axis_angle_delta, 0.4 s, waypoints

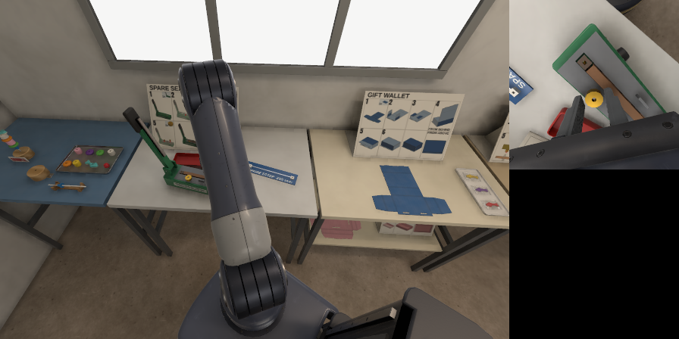R 455 -281 834, 0 1 -100, 9 100 1, 32. Base. Camera -12 91 1551, 39 -51 -77, -80 -60 0

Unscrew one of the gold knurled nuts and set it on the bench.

position: 0.0 0.0 0.0; rotation: 0.00 0.00 -1.00 55.3
base: 0.0 0.0 0.0
